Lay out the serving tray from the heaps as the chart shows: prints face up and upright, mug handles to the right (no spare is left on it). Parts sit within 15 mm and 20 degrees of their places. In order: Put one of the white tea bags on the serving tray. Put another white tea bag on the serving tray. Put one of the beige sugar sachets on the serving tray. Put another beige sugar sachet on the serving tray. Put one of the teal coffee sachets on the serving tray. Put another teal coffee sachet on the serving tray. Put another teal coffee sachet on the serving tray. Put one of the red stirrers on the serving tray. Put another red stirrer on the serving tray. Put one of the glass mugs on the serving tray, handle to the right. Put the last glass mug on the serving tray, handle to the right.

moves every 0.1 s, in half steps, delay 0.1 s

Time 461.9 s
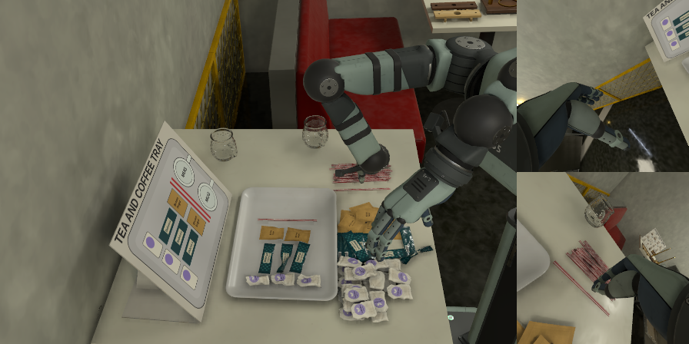C542 R555758521500600507504493600000t512535605i514544606m505537558r492535552e527656488 L544655380500600500591500542080t513510603i518411604m503411605r489410602e631590370

hold
hold
hold
hold
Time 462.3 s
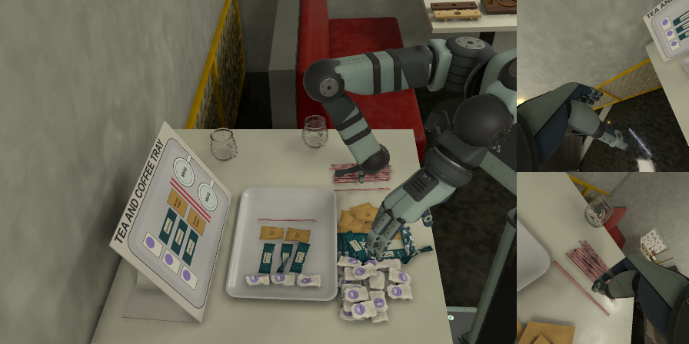C542 R555758521500600507504493600000t512535605i514544606m505537558r492535552e527656488 L544655380500600500591500542080t513510603i518411604m503411605r489410602e631590370

hold
hold
hold
hold
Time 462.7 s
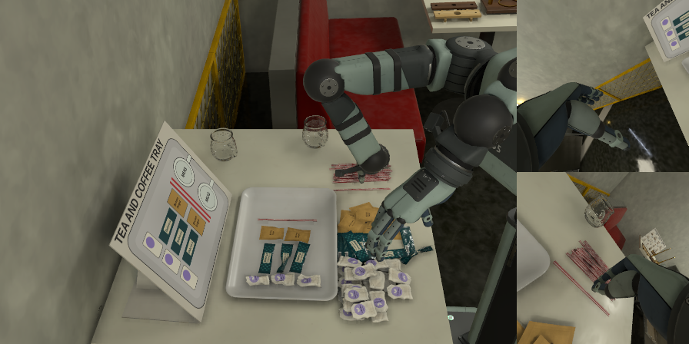C542 R555758521500600507504493600000t512535605i514544606m505537558r492535552e527656488 L544655380500600500591500542080t513510603i518411604m503411605r489410602e631590370

hold
hold
hold
hold
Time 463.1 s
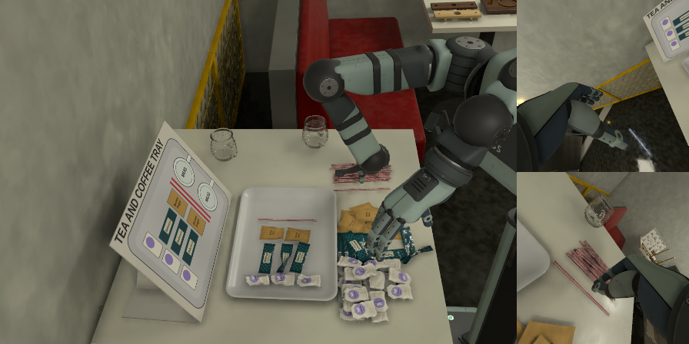C542 R555758521500600507504493600000t512535605i514544606m505537558r492535552e527656488 L544655380500600500591500542080t513510603i518411604m503411605r489410602e631590370

hold
hold
hold
hold
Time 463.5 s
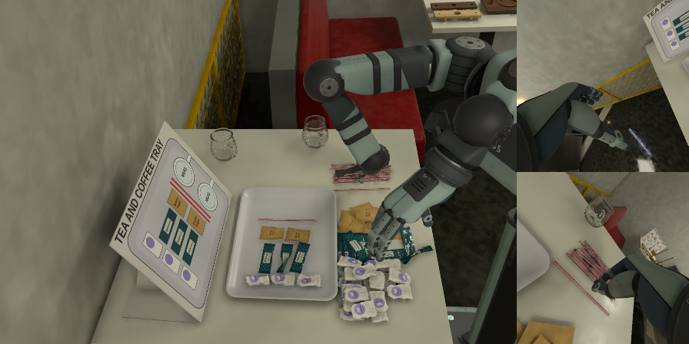C542 R555758521500600507504493600000t512535605i514544606m505537558r492535552e527656488 L544655380500600500591500542080t513510603i518411604m503411605r489410602e631590370

hold
hold
hold
hold
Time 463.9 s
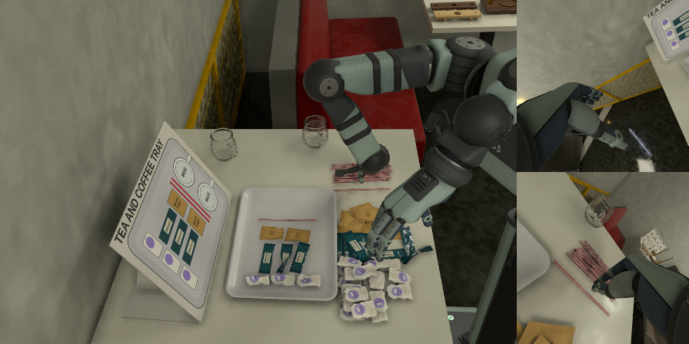C542 R555758521500600507504493600000t512535605i514544606m505537558r492535552e527656488 L544655380500600500591500542080t513510603i518411604m503411605r489410602e631590370

hold
hold
hold
hold
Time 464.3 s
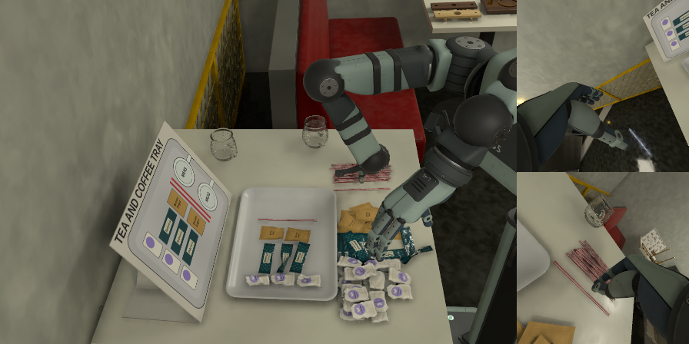C542 R555758521500600507504493600000t512535605i514544606m505537558r492535552e527656488 L544655380500600500591500542080t513510603i518411604m503411605r489410602e631590370

Rt502504499i501497499m500500501
Rt518513496i499518503m500499512r500499503
Rt534523487i499546498m498515537r499502526
Rt538533475i505568482m498556545r496533548
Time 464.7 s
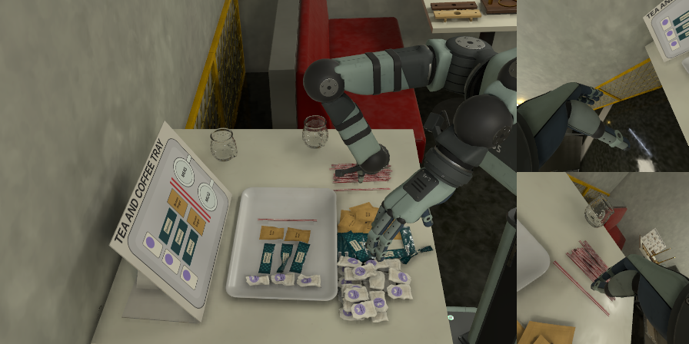C542 R555758521500600507504493600000t521540604i514552607m505535564r492534554e527656488 L544655380500600500591500542080t513510603i518411604m503411605r489410602e631590370

Rt524537466i506560474m498591517r494578534
Rt504533467i507535478m500580493r494585506
Rt499520478i506513489r497560484
Rt495510490i503503496m501508494r500516491
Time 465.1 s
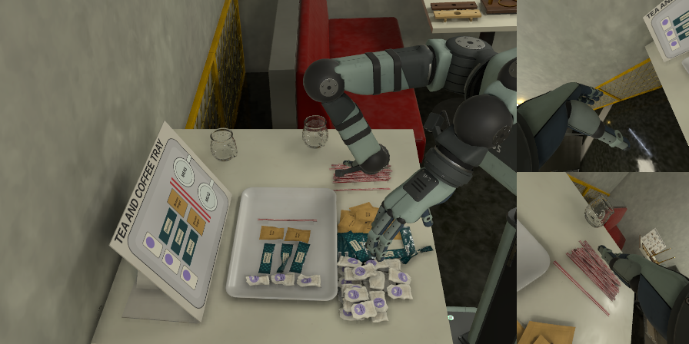C542 R555758521500600507504493600026t552580569i519616587m503621592r486608593e527656488 L544655380500600500591500542080t513510603i518411604m503411605r489410602e631590370

Rt499498501i498488510m500484511r501496503
Rt496485509i492458522m500443516r502463516
Rt488472511i493433520m501418489r504429499
Rt477463504i497438510m502430467r505426469
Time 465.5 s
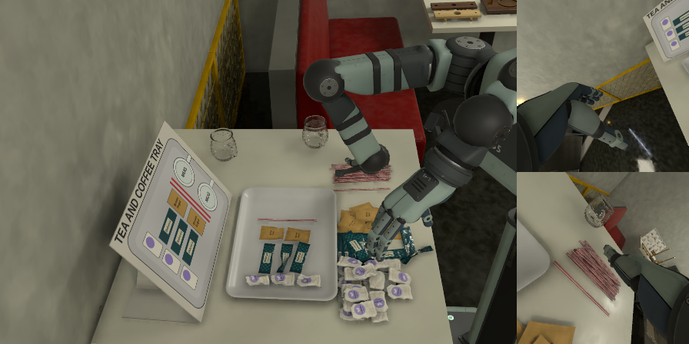C542 R555758521500600507504493600003t547578570i516595601m503592605r487597598e527656488 L544655380500600500591500542080t513510603i518411604m503411605r489410602e631590370

Rt474464496i500461500m502463462r504451456
Rt481476495
Rt488487496
Rt495497497i500498499m500499495r500500495
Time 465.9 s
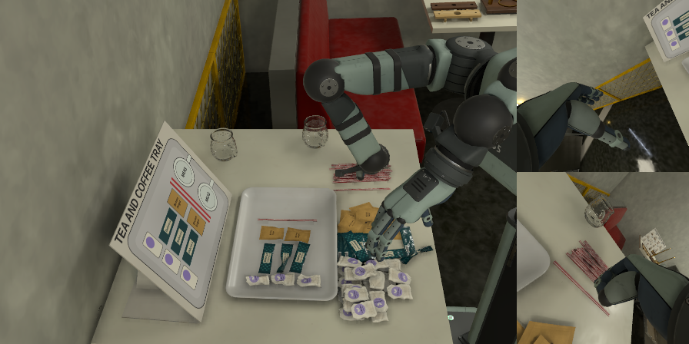C542 R555758521500600507504493600000t521541569i514545606m505537567r491534558e527656488 L544655380500600500591500542080t513510603i518411604m503411605r489410602e631590370

Rt497497498i500496499
R503498503t499498499
R501498516503498500500
R502500531508498500500
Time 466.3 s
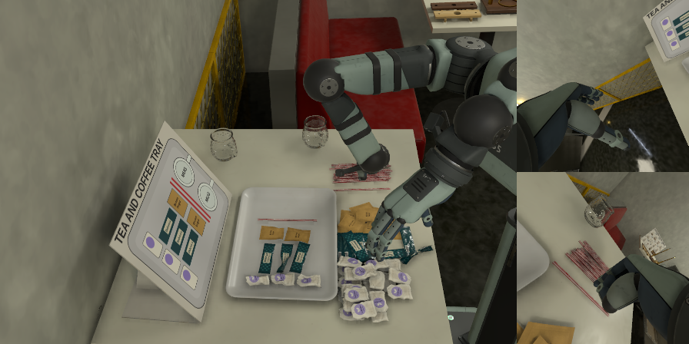C542 R555758522500600507503493600000t518537567i514542605m505536563r491534555e527656489 L544655379500600500591500542080t513510603i518411604m503411605r489410602e631590370

R502500542511498500500e498516513
R502500548511496500500e498518516
R502500551511496500500e500520517
R503502550511496500500e501524513
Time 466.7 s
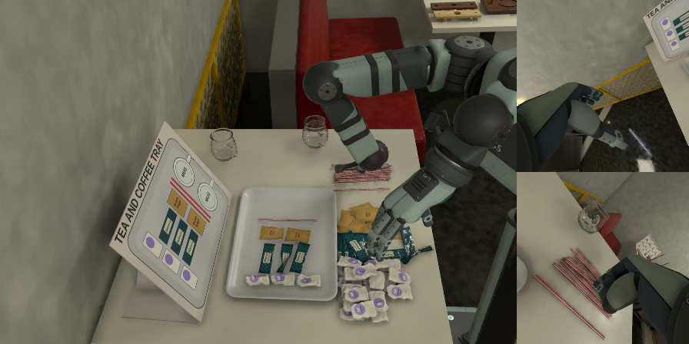C542 R555758532500599515501485599000t518537567i514541605m505536563r491534555e527659491 L544655380500600500591500542080t513510603i518411604m503411605r489410602e631590370

R502508537508496500500
R501514524506498500500
R501518510
R503520503
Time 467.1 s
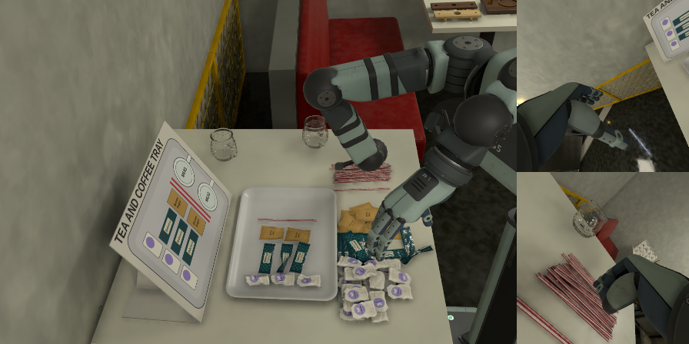C542 R555761539500598521499479598000t518537567i514541605m505536563r491534555e527664493 L544655380500600500591500542080t513510603i518411604m503411605r489410602e631590370

R503518500
R500514500
R493508498
R485502495
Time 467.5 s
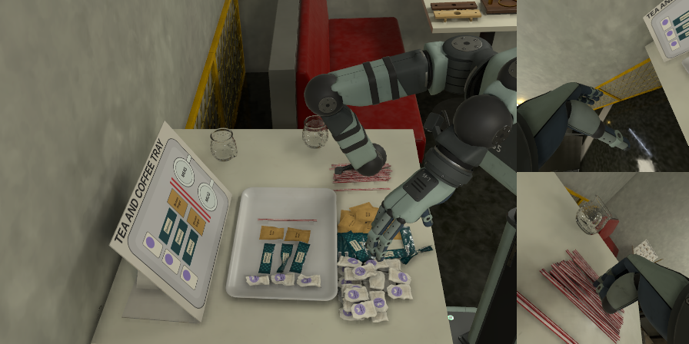C542 R554765539500598521499479598000t518537567i514541605m505536563r491534555e527668493 L544655380500600500591500542080t513510603i518411604m503411605r489410602e631590370

R482498495
R482498495
R480498497
R480498497
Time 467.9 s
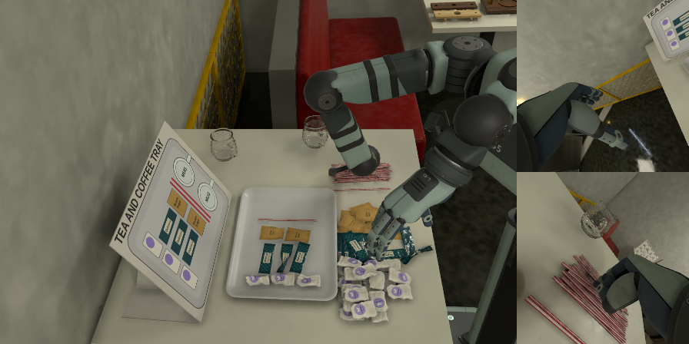C542 R550765538500598521499479598000t518537567i514541605m505536563r491534555e527666493 L544655380500600500591500542080t513510603i518411604m503411605r489410602e631590370

R482500498
R483496497
R490482498
R499466501
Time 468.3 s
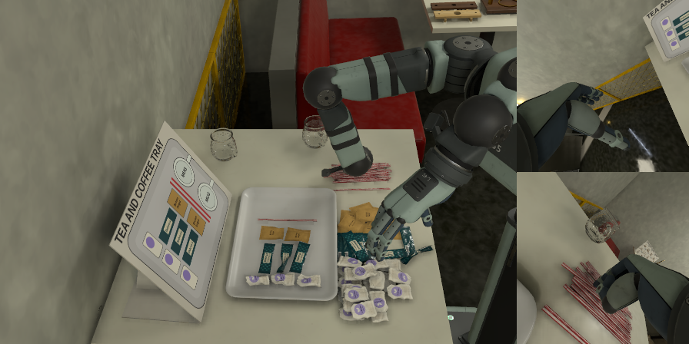C542 R546764538500598521499479598000t518537567i514541605m505536563r491534555e527664493 L544655380500600500591500542080t513510603i518411604m503411605r489410602e631590370

R503460500
R503462500
R503476500
hold
